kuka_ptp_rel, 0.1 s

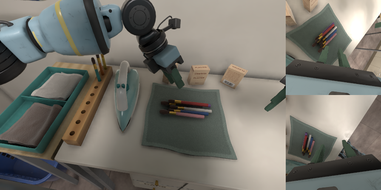R joints 138 62 -92 121 -75 98 -69, 420 -285 1011, 0 0 -100, -79 -62 0, 56. L joints 122 22 -84 91 105 -66 16, 519 -40 994, -1 -54 -84, -79 -51 34, 30. Torso joints 380. Base. Head 9 49. Camera 201 12 1280, 65 10 -75, 15 -99 0

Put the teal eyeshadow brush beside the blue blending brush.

L: PTP_REL {A1 0.05, A2 1.58, A3 0.47, A4 1.11, A5 0.65, A6 0.49, A7 3.78}
